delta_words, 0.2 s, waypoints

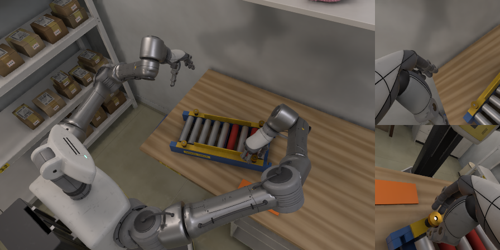R 164 1004 536, 1 100 -1, -94 0 -34, 36, tips 14 24 134, 25 77 135, 7 77 136, -11 44 71. L -113 754 808, 0 100 0, -60 0 -80, 104, tips 9 10 133, 25 -112 135, 7 -113 135, -11 -113 131. Base. Camera 1103, -10 80 59, 99 12 0

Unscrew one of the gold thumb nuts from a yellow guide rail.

R near 1 cw 25 close 1t500500500r500500499 L right 0
